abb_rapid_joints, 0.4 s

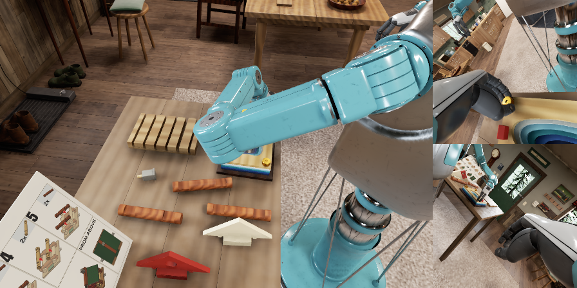R joints -34 64 39 103 123 -69 -73, 340 -413 204, 17 30 -94, 47 81 34, 12, tips 16 33 125, 21 60 126, 4 60 125. L joints 51 46 -72 107 83 -57 -46, 369 119 71, 0 1 -100, 8 100 1, 14, tips 17 -33 123, 24 -62 125, 6 -63 124. Torso joints 359. Base. Camera -130 717 748, 55 -42 -72, -60 -80 1
T_ROB_R: MoveAbsJ [-33.7,63.7,38.7,103.3,123.0,-69.5,-73.2], vmax, fine, tool0;
T_ROB_R: g_MoveTo 11.8;
T_ROB_R: Set_thumb [15.5,33.4,124.7];
T_ROB_R: Set_index [21.1,60.4,125.9];
T_ROB_R: Set_middle [3.8,60.0,125.5];
T_ROB_L: MoveAbsJ [51.5,46.1,-71.7,107.0,83.1,-56.7,-45.7], vmax, fine, tool0;
T_ROB_L: g_MoveTo 14.5;
T_ROB_L: Set_thumb [16.7,-33.0,123.4];
T_ROB_L: Set_index [23.5,-62.0,124.8];
T_ROB_L: Set_middle [5.5,-62.9,123.9];
Set_torso [359.4];
Set_base [0.0,0.0,0.0];

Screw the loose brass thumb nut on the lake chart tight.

T_ROB_R: MoveAbsJ [-33.7,63.7,38.7,103.2,123.1,-69.5,-73.2], vmax, fine, tool0;
T_ROB_R: g_MoveTo 11.2;
T_ROB_R: Set_thumb [15.7,33.9,124.2];
T_ROB_R: Set_index [21.1,60.8,125.8];
T_ROB_R: Set_middle [4.1,60.0,125.7];
T_ROB_L: MoveAbsJ [62.6,29.7,-78.2,85.5,98.8,-86.9,-97.6], vmax, fine, tool0;
T_ROB_L: g_MoveTo 0.0;
T_ROB_L: Set_thumb [18.9,-62.1,109.4];
T_ROB_L: Set_index [20.9,-46.0,118.7];
T_ROB_L: Set_middle [5.6,-49.0,117.9];
